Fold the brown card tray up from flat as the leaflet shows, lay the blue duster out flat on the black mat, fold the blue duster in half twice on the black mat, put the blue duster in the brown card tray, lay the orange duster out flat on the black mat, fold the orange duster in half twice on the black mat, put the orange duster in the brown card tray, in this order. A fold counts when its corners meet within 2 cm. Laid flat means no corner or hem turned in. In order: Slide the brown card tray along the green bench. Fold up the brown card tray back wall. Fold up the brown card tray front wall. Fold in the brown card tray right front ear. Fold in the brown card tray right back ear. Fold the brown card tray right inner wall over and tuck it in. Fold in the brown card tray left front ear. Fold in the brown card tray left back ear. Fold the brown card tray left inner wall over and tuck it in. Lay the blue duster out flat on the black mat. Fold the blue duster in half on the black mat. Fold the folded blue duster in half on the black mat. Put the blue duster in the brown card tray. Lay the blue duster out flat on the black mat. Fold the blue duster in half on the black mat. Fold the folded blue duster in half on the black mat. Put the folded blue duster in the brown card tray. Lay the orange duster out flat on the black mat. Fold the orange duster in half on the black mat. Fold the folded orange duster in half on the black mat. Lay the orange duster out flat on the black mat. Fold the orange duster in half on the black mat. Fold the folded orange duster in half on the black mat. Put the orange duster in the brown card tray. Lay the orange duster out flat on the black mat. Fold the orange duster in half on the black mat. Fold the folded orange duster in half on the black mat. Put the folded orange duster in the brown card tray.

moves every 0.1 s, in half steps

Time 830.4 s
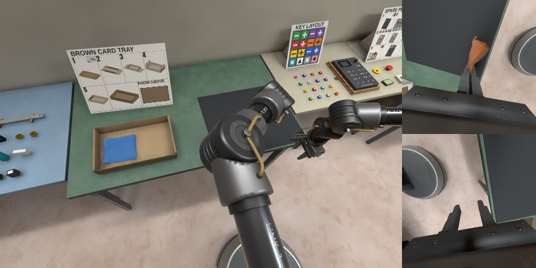C561 R618688334500600500480500598039e667588315 L553671348496599516523517404003e522582291

L495478507487500496500
L495488503
hold
L500498500
hold
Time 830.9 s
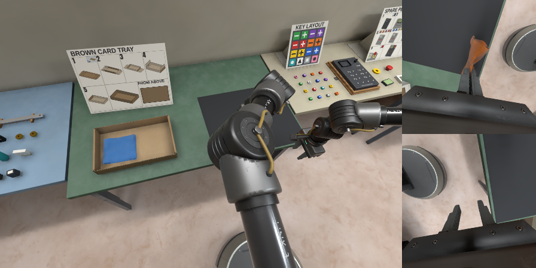C561 R618688334500600500480500598039e667588315 L553668349498599510523511403003e525580292

hold
hold
hold
hold
hold
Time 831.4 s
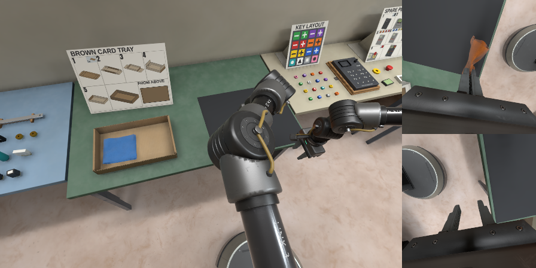C561 R618688334500600500480500598039e667588315 L553668349498599511523511403003e525580292

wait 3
L500500498
B501500500
L501500496 B502500500
L501500494 B503500500
L501500492 B503500500
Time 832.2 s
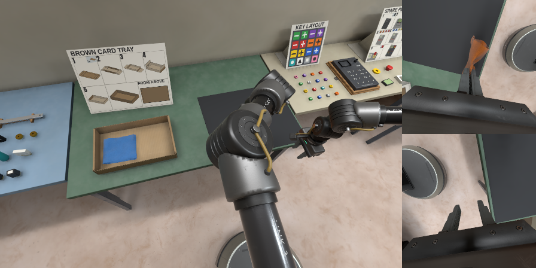C561 R618688334500600500480500598039e667588316 L553668349498599511523511403003e524580292

L502500490 B504500500
L502500488 B505500500
L502500486 B506500500
L502500486 B507500500
L503500484498500500500e490490496 B508500500
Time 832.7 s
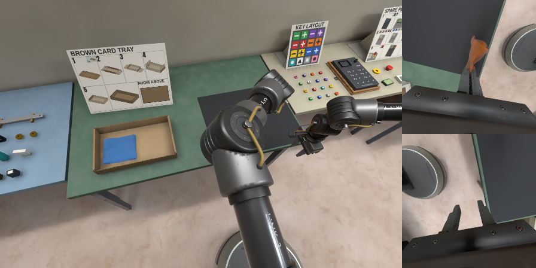C561 R617688338500600500480500598039e667588319 L553668349498599511523511403003e521580294

L503500482 B508500500
L503500480 B509500500
L504498478 B510500500
L504498478 B510500500
L504500476 B511500500
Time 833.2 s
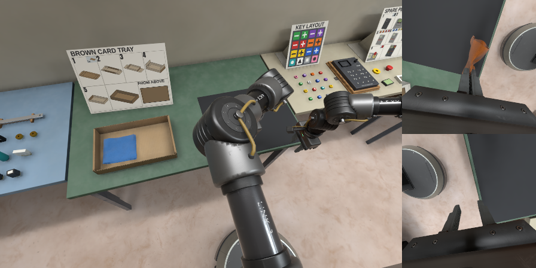C561 R616688343500600500480500598039e666588324 L553668349498599510523510403003e517579298

L504500474 B512500500
L505500472 B513500500
L505500472 B513500500
L505500472 B513500500
L505500470 B514500500
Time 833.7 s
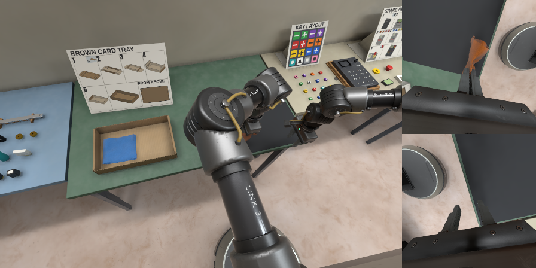C561 R615688349500600500480500598039e665588330 L553668349498599510523510403003e512578304

L505500468 B515500500
L505500468 B515500500
L506500466 B515500500
L506500465 B516500500
L506498465 B517500500
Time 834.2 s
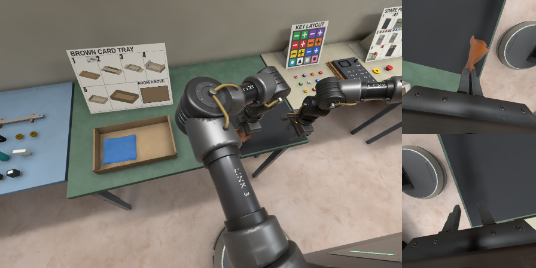C561 R614688357500600500480500598039e664588339 L553668349498599510523511403003e507579311

L506500465 B517500500
L506500465 B517500501
L506500463 B517500501
L506500463 B517500500
L506500463 B517500500
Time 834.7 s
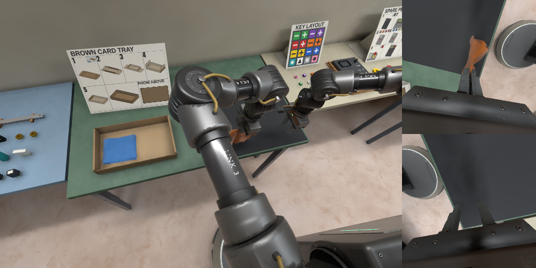C561 R612688366500600500480500598039e662588348 L552668349498599510523510403003e503579318

L506500463 B517500500
L506500463 B517500500
L506500463 B518500500
L506500463 B518500500
L506500463e500494500 B518500500
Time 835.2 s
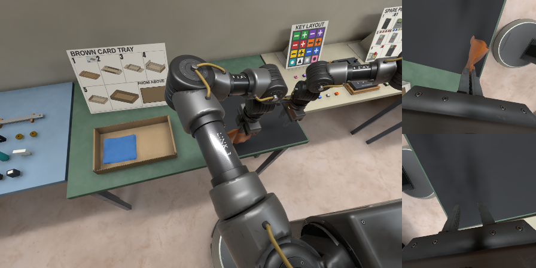C561 R611688376500600500480500598039e660588357 L552668349498599510523510403003e499579327

L506500463 B517500500
L509498461 B518500500
L509502461 B518500500
L506500465 B517500500
L506500465 B516500500
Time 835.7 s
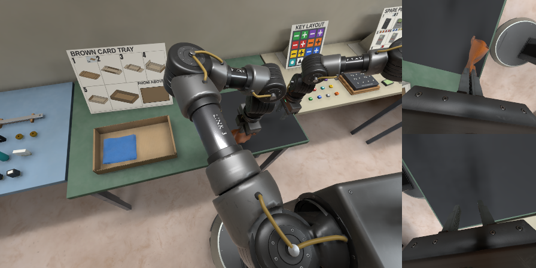C561 R609689385500600500480500598039e658588366 L552668349498599510523510403003e498579336

L506498465 B517500500
L506498465 B517500500
L506500466 B516500500
L506502466 B515500500
L506500466 B515500500
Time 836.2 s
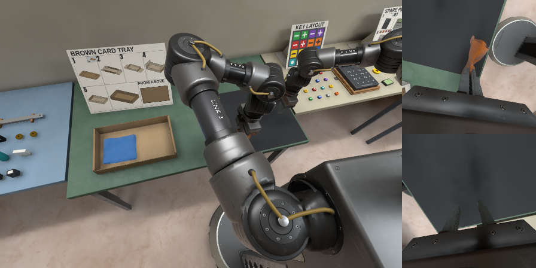C561 R608688394500600500480500598039e657588375 L552668349498599510523510403003e498579345

L506498466 B515500500
L505498468 B515500500
L505500470 B514500500
L505500472 B513500500
L505500472 B513500500
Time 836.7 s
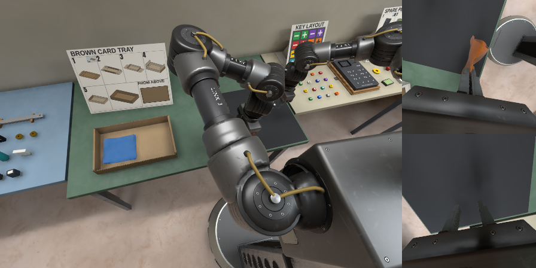C561 R606688401500600500480500598039e656588382 L552668349498599510523510403003e499579354

L505500472 B513500501
L504500474 B511500501
L504500476 B510500500
L504498478 B510500500
L504498478 B510500500
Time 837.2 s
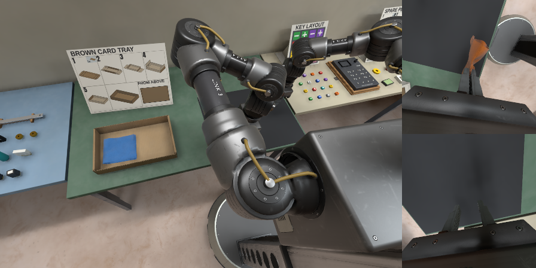C561 R605688406500600500480500598039e654588388 L552668349498599510523510403003e501579361

L503500480 B509500500
L503500484e515494505 B508500500
L503500484 B508500500
L503500484 B507500500
L502502486 B505500500
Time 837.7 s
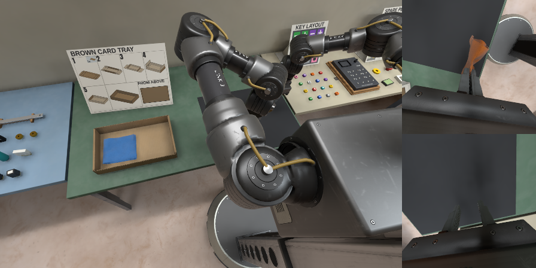C561 R604688411500600500480500598039e653587393 L552668349498599510523510403003e503579366

L502498488 B505500500
L502498490 B504500500
L501500492 B503500500
L501500494 B502500500
B502500500
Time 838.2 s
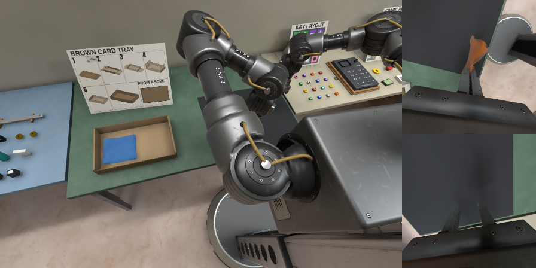C561 R604688413500600500480500598039e653587395 L552668349498599510523510403003e504579369

hold
hold
hold
hold
hold
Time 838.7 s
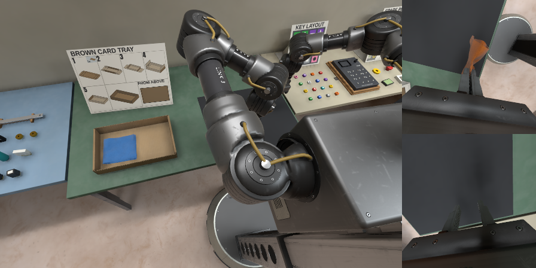C561 R604688413500600500480500598039e653587395 L552668349498599510523510403003e505579369

hold
hold
hold
hold
hold
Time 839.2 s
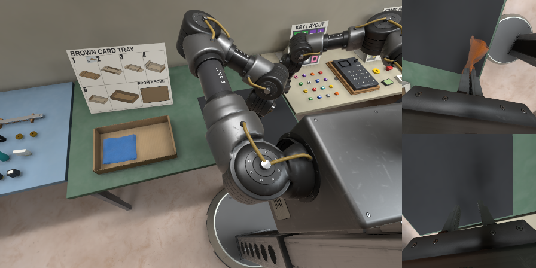C561 R604688413500600500480500598039e653587395 L552668349498599510523510403003e505579369

hold
hold
hold
L493500503500506500500
L485500506498512500500e481486493
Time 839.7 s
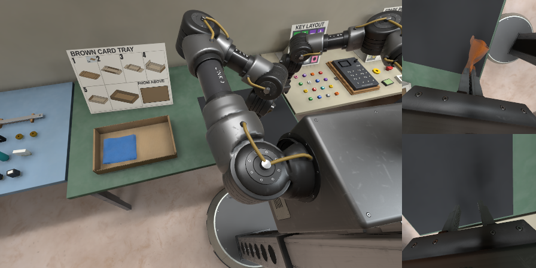C561 R604688413500600500480500598039e653587395 L552668350498599510522510403003e504579369

L474500510498520502500e468474488
L467500513498528502500e460468483
L463502512498530502500e455472480
L463498514498530502500e455466478
L465500512498530502500e457472478
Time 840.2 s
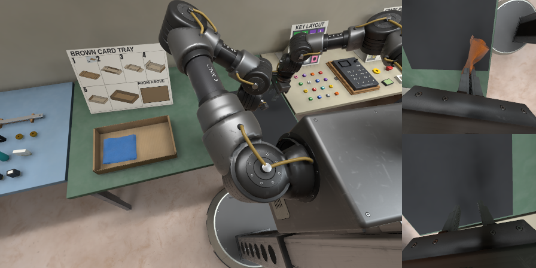C561 R604688413500600500480500598039e653587395 L543668353498600508498508400003e495572365

L465500512498532502500
L465498514498532500500
L463502514496530501500e448500475
L461504514498530502500
L461502512498530502500
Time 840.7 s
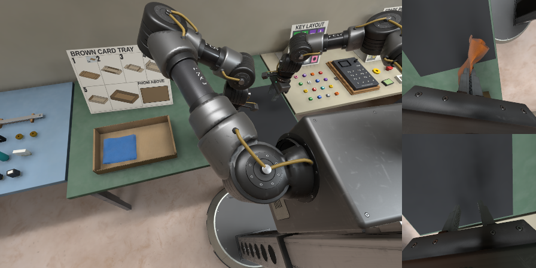C561 R604688413500600500480500598039e653587395 L535668356500600506474506404003e483570359

L461502512498530502500
L461500512500532502500
L459502511500532500500
L459502511500532500500
L459504511498530500500
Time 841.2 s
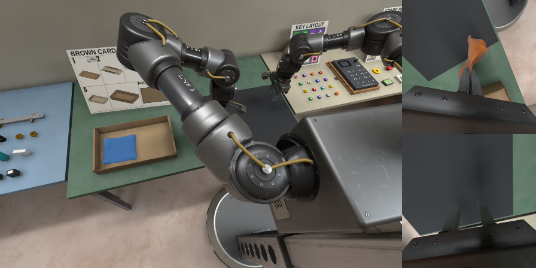C561 R604688413500600500480500598039e653587395 L524669359501600505447505415003e471572351

L460504509500530500500
L458504507500530500500
L456504507500532500500
L456506507500532498500
L454508506500530498500
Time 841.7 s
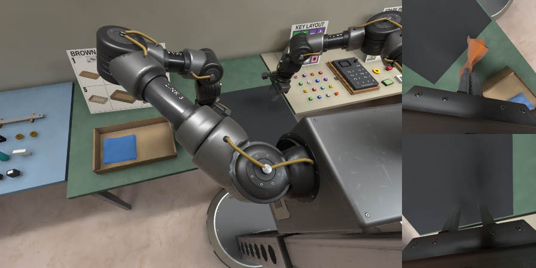C561 R604688413500600500480500598039e653587395 L514670361503600504426505432003e461573342

L453508504500530498500
L453506504500530498500
L453508504502532498500
L455508504503530496500
L453508504501530496500
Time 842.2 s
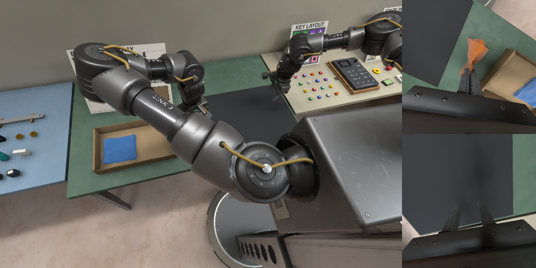C561 R604688413500600500480500598039e653587395 L502672362507600504412508454003e452576331

L453508504501530496500
L451508504503532496500
L453508504503530496500
L461506501500526498500
L471504501500518498500
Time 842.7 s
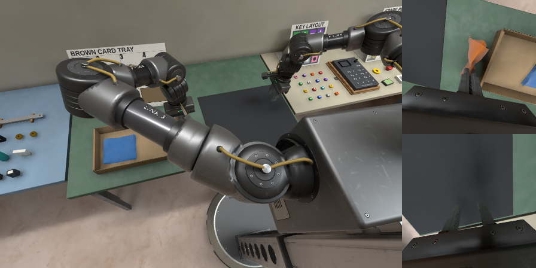C561 R604688413500600500480500598039e653587395 L491674363510599503404511475003e447578322

L486502502500510500500
hold
L500500500
hold
hold
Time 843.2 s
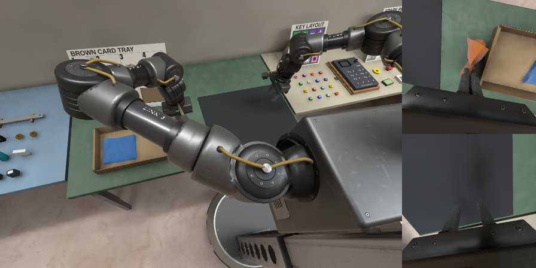C561 R604688413500600500480500598039e653587395 L489674363510599502403510479003e446578321

hold
hold
hold
hold
hold
